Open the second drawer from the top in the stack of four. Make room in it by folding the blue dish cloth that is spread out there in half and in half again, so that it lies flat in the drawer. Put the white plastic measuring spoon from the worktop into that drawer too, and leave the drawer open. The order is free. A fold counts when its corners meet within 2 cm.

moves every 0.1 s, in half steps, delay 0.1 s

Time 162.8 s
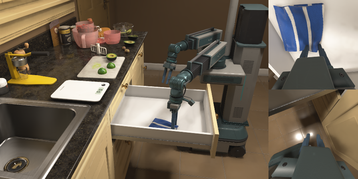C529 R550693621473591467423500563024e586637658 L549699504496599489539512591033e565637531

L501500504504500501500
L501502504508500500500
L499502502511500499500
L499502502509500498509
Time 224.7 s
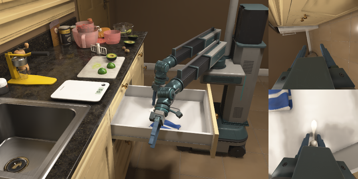C529 R529698555486598485427500568034e553636585 L514673439468558425516581556050e548636507

hold
R502494501494500505500
R502486501486500513500
R501476502477500522500
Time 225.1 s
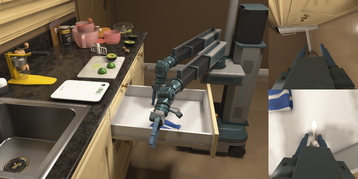C529 R529697554483597482427500568036e554636586 L514673439468558425516581556050e548636507

R501460502468500532500
R509444511462500537500
R526434526460500538500
R540424541460500538500
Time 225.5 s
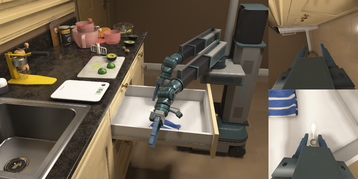C529 R530689556462584460427500568036e566636599 L514673439468558425516582556050e548636507

R548414549460500538500
R545416546463500533500
R536430535471500527500
R522452523482500518500
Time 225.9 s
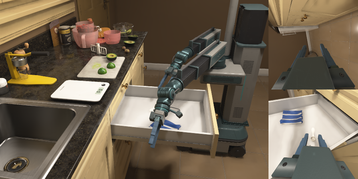C529 R540673565445558441427500568036e587636622 L514673439468558425516582556050e548636507

R510476509491500508500
R501490502
hold
hold
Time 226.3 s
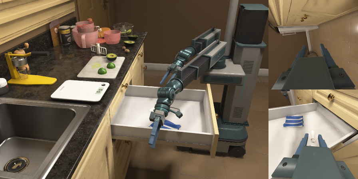C529 R541669567442552437427500568036e592636628 L514673439468558425516581556050e548636507

hold
hold
hold
hold
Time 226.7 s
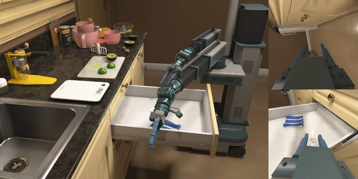C529 R541669567442552437427500568036e592636628 L514673439468558425516581556050e548636507

hold
hold
hold
hold
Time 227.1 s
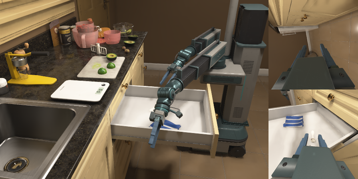C529 R541669567442552437427500568036e592636628 L514673439468558425516581556050e548636507

done
